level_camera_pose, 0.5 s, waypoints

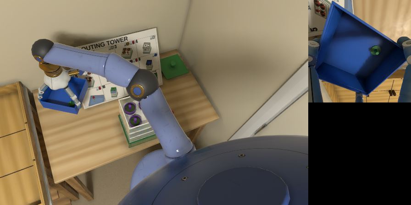R -290 840 506, 0 100 1, -18 1 -98, 142, tips 0 -83 145, 76 42 142, -78 43 141. Base. Camera 1047, 7 86 50, 100 -9 0
R428710377500600501482501402142t500500500i500500500m500500500 B500500500

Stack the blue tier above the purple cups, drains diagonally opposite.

R448703374500600500424500435141t500511503i479491507m520491508
